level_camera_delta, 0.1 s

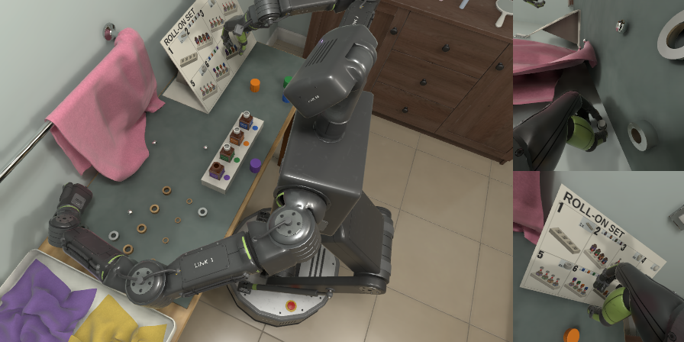R -19 854 953, 0 100 -1, -77 1 64, 33, tips 15 23 124, 23 71 125, 6 71 125, -10 41 66, -21 39 60. L -491 1018 454, -64 71 29, -41 0 -91, 8, tips 15 -31 124, 16 -63 125, 6 -44 68, -10 -41 61, -21 -40 55. Base. Camera 1836, 5 87 49, 100 -6 0

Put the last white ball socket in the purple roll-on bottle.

R500500500500500500501t500500500i500500500m500500501r500500500l500499500 L514487484500500500492t500495499i500505499m500500500r500500500l500500500 B500500500
